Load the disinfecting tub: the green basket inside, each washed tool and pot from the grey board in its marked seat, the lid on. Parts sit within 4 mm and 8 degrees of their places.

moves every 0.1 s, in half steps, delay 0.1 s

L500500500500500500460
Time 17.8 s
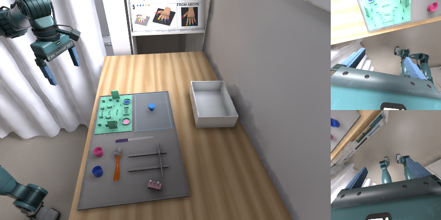C545 R395598286501600500471500404110e360560222 L417595385504600501462502407110e357566426

L504504504500498500460
L511512507500496500460
L526526515500490500460e506498497
L545540525500482500460e509502495
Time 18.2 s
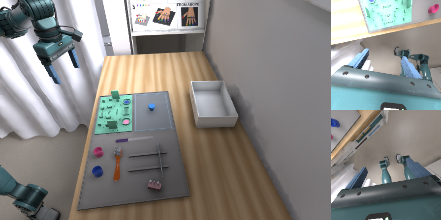C545 R395598286501600500471500404110e360560222 L418596386504600501464502407087e358566426

L563550535500476500460e522520485
L575564539500472500460
L579570541500470498460
L579570541500470498463
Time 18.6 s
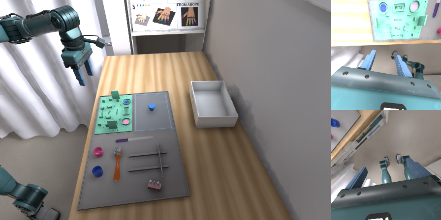C545 R395598286501600500471500404110e360560222 L431608394503600501481502402051e362570423

L573564540502472498500
L564558533502474500500
L551544526502480500500
L534528518502488498500
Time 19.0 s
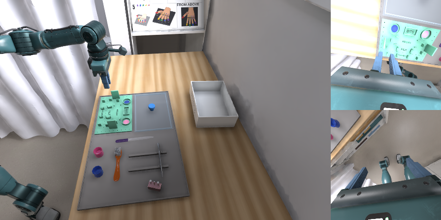C545 R395598286501600500471500404110e360560222 L445621402502600502501502400018e370578415

L519512510502494498500
L509504505
hold
hold
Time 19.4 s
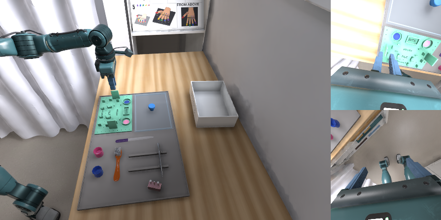C545 R395598286501600500471500404110e360560222 L449623404503600503505503400018e374580411

hold
L500506500498498500500
L500516500
L500530498
L498538498
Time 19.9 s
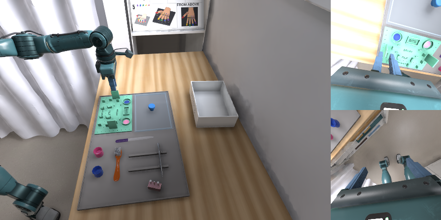C545 R395598286501600500471500404110e360560222 L449626404503600502506502400018e373581411

L500536500
L500526502
L500518500
L498512500
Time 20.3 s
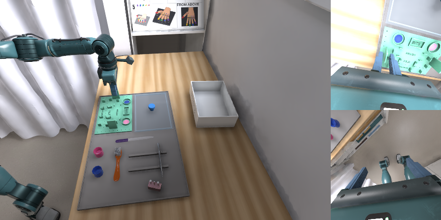C545 R395598286501600500471500404110e360560222 L449632404503600502506502400018e373583411

L500506500
hold
hold
L500500500500500500482
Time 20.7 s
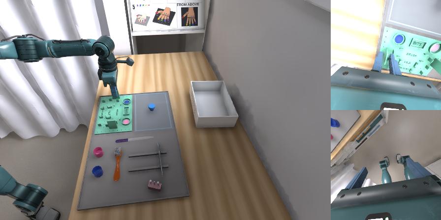C545 R395598286501600500471500404110e360560222 L449633404503600502506502400018e372583411

hold
hold
hold
hold
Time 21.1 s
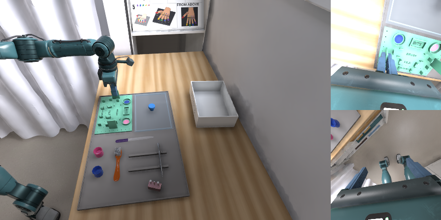C545 R395598286501600500471500404110e360560222 L449633404503600502506502400004e372583411

L500492502
L500480502
L500458500
L500440498
L502430498
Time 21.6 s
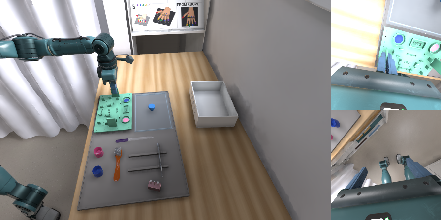C545 R395598286501600500471500404110e360560222 L449629404503600502506502400004e373582411

L500430498
L500446498
L500464498
hold
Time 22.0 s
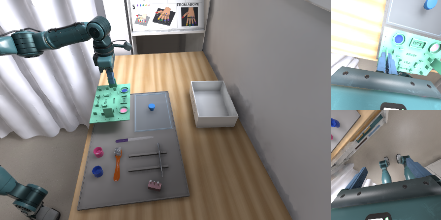C545 R395598286501600500471500404110e360560222 L449616404503600502506502400004e375578411

L500496500
hold
hold
hold
B500502498
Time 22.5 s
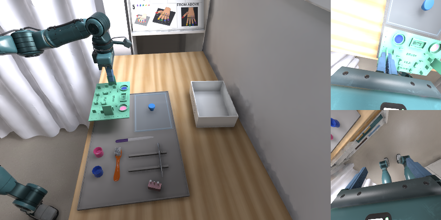C545 R395598286501600500471500404110e360560222 L449614404503600502506502400004e375577411

B500505494
B499509490
B499512485
B499516481
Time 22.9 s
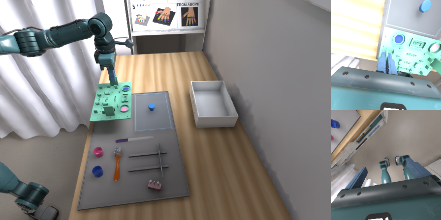C545 R395598286501600500468500405110e359560223 L452614403503600502503502400004e379577412

B499519477
L502500500 B499523473
B499526469
B499529466
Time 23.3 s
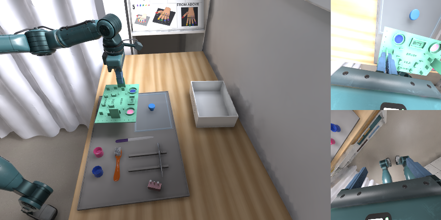C545 R395598287501600500462500407110e356560226 L461614400503600502497502400004e386577413

B499531464
B499533461
B499535458
B499537456
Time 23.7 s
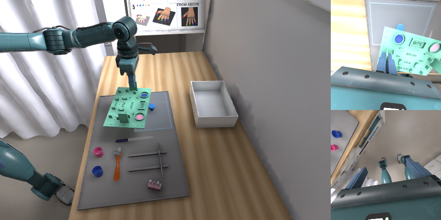C545 R397598289501600499452500412110e351560232 L474614394503600502486502401004e401577415

B499539454
B498539453
B498540452
B499540452
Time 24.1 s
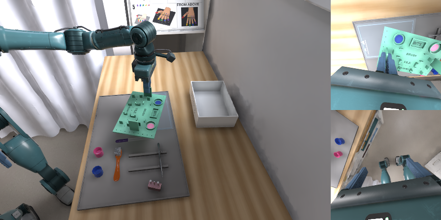C545 R399598290501600499441500419110e346560240 L489614384503600501473502404004e419577415

B499541451
B499541451
B499541452
B499539454
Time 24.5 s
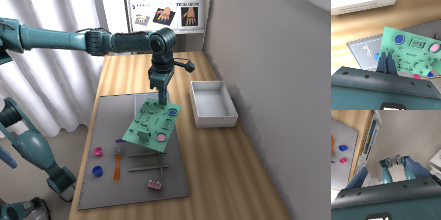C545 R401598292501600499430500428110e341560249 L503614372503600501459502409004e438577412

B499538455
B499536457
B499534459
B499533461
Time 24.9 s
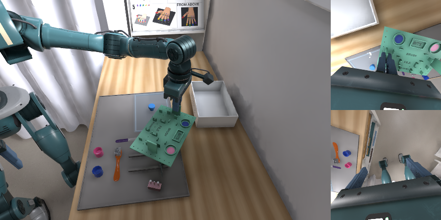C545 R403598293501600499421500439110e338560261 L516614358504600500447502415004e460577406

B499530464
B499527468
B499524472
B499521475
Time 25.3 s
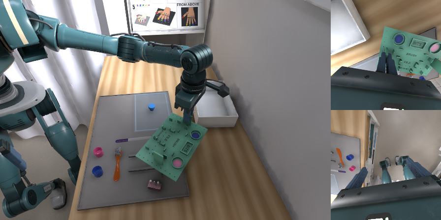C545 R405598293500600499416500446110e337560266 L523614348504600500440502420004e470577402

B499518479
B499514483
B499510487
B499507491
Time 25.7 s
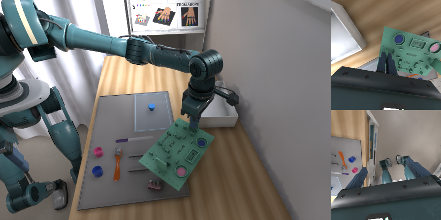C545 R406598294500600499413500451110e337560271 L527614342504600500435502424004e478577398

hold
hold
hold
hold
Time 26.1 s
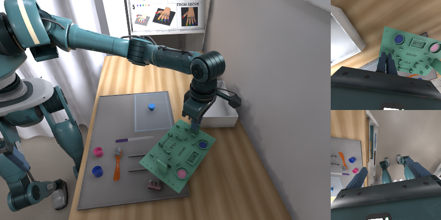C545 R406598294500600499412500452110e336560272 L527614340504600500434502425004e479577397

hold
L505500511500496500500
L509498525500492500500
L520498548498486500500
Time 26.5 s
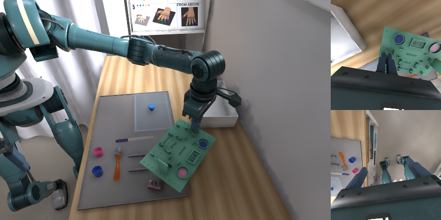C545 R406598294500600499412500452110e336560272 L528614342504600500436503423004e479577398

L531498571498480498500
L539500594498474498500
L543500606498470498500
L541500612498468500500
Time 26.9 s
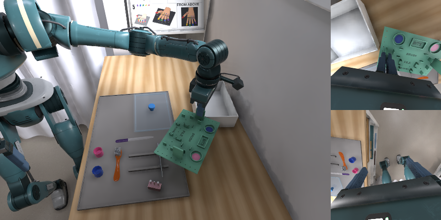C545 R406598294500600499412500452110e336560272 L535614358505600499448502414004e479574408

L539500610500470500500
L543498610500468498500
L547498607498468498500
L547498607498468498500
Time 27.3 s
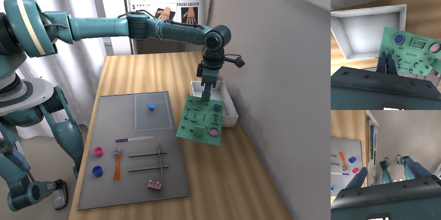C545 R406598294500600499412500452110e336560272 L543614382506600500469502405004e477565421

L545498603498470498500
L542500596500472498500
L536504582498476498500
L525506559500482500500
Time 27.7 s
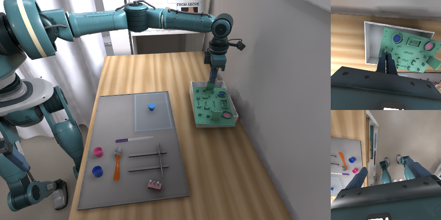C545 R406598294500600499412500452110e336560272 L553614405507600499492499400004e476560424

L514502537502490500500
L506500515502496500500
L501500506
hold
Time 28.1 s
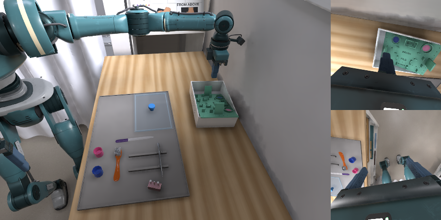C545 R406598294500600499412500452110e336560272 L555614410507600499497500400000e476562422

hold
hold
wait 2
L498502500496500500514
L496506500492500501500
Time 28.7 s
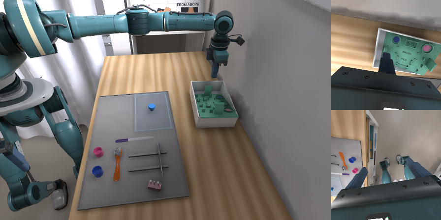C545 R406598294500600499412500452110e336560272 L555614410507600500497500400000e476562423

L494514503486500502500
L492522503480500502500e495464513
L491526507474500503500e495460513
L491526507472500501500e497472508
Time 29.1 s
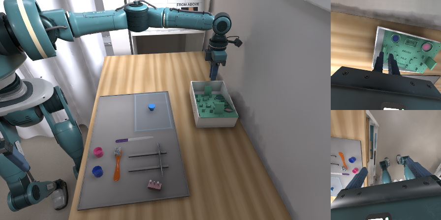C545 R406598294500600499412500452110e336560272 L554617410505599491497491400014e475557425

L493530505474500501500
L494532499480500500500
L497532492488500501500
L499530490
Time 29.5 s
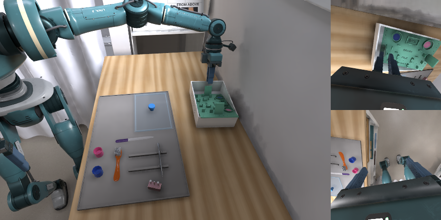C545 R406598294500600499412500452110e336560272 L552624411505596474497474404014e475555426

L499530490
L499526492
L501522492
L501518494
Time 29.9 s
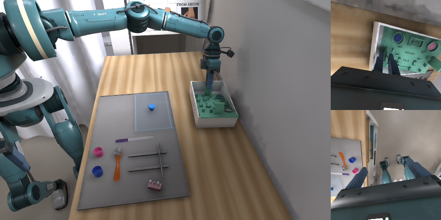C545 R406598294500600499412500452110e336560272 L552630409504596472497472404014e475559426

L500510496
hold
hold
L500500500500500500486
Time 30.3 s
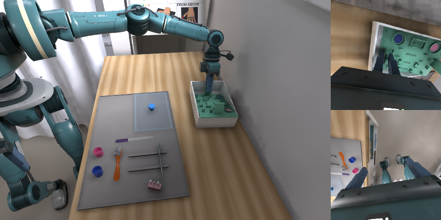C545 R406598294500600499412500452110e336560272 L552632408504596472497472404014e475561425

hold
hold
hold
L500498500
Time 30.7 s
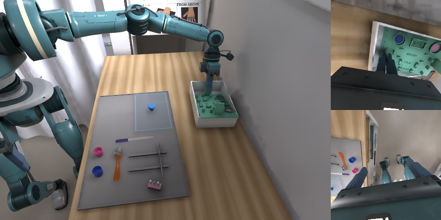C545 R406598294500600499412500452110e336560272 L552632408504596472497472404004e475561425

L500492502
L498484504
L499474506506500501500
L501466508514500500500
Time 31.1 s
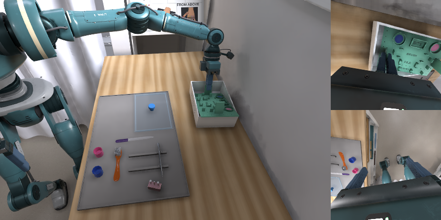C545 R406598294500600499412500452110e336560272 L552629409504596474497474403004e475559426

L501462506520500500500
L499460506522500501500
L498460504522500501500
L500462504522500501500
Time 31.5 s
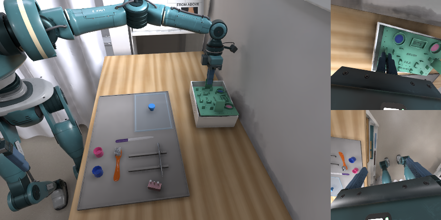C545 R406598294500600499412500452110e337560272 L552622411503599487497487401004e475555426

L500464504520500500500
L500470504516500500500
L506476501510500497500
L511486495502500496500e505538487
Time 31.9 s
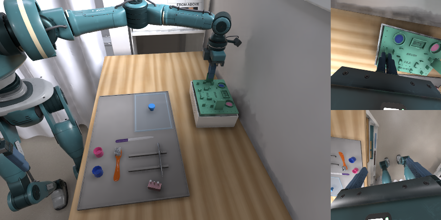C545 R406598294500600499412500452110e337560272 L552615412503600501497501400004e475556426

L515494490498500496500e506540483
L515504488496500496500e506532481
L511502491498500496500e503512490
Le500504498
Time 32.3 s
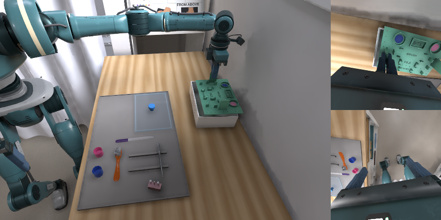C545 R406598294500600499412500452110e336560272 L555614410506600500497500400004e476562423

hold
hold
hold
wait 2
L497502510498502498500e494468519
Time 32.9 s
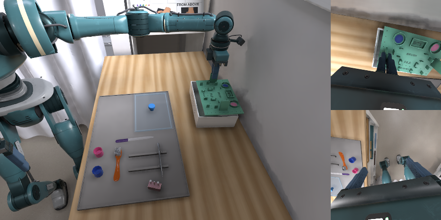C545 R406598294500600499412500452110e336560272 L555614410507600500497500400004e476563422

L491506513e491430523
L489508507500500500500e490426515
L488510503
L493512505
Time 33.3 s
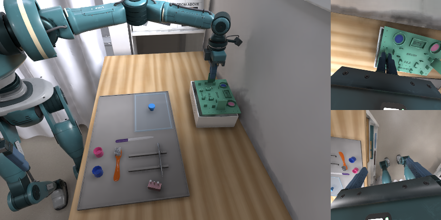C545 R406598294500600499412500452110e337560272 L553616411507600500497500400004e475553426

L495510505
L496506502
L496502502
L495500505
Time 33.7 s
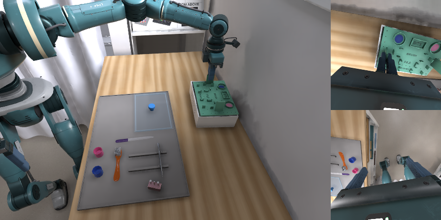C545 R406598294500600499412500452110e336560272 L552618412507600500497500400004e475549426

L493500505
L498500500500500502500
L502504498503500506500
L500516502505500507500
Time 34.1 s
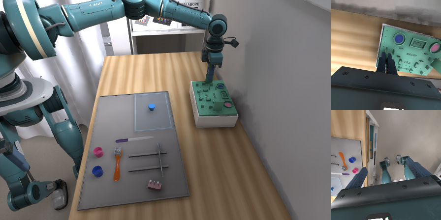C545 R406598294500600499412500452110e336560272 L551618413506600500496500400004e474548427

L500524504
L500536502
L500552500
L500558502
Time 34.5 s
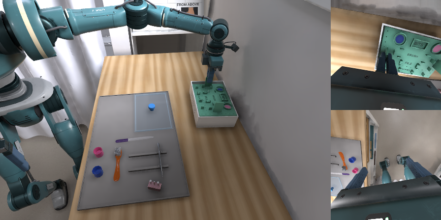C545 R406598294500600499412500452110e336560272 L551623413504600500497500400005e475556425

L500548502e503550494
L498534502e502538496
L498526502e502526496
L498516502e504512496
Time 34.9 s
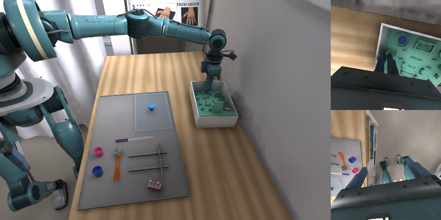C545 R406598294500600499412500452110e336560272 L552631412504600499496499400009e475565424

L498512502e502510498
Le502502500
hold
hold
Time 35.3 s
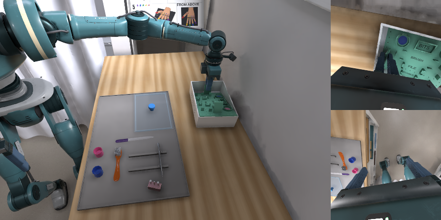C545 R406598294500600499412500452110e336560272 L552632412504600499496499400009e475566424

hold
L498496504
L498484502
L498468502
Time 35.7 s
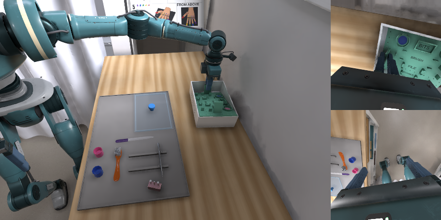C545 R406598294500600499412500452110e336560272 L552631413504600500496500400009e475565424

L498458500
L500454500
L500454500
L504454498502500500500
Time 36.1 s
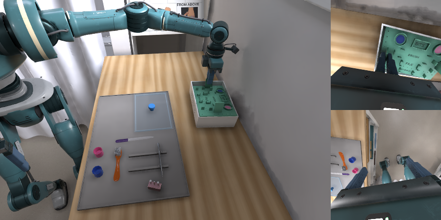C545 R406598294500600499412500452110e337560272 L552622412504600500496501400005e476559425

L509454495502498498500
L517468490499498494500
L518484486497500494500
L513496488
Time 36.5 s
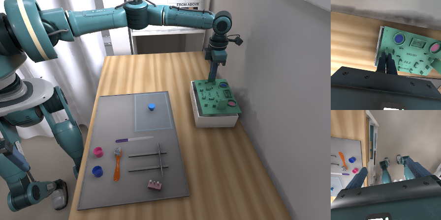C545 R406598294500600499412500452110e337560272 L554615411507600500497500400004e476556425

L507496493
L503496494
Re498484498
hold
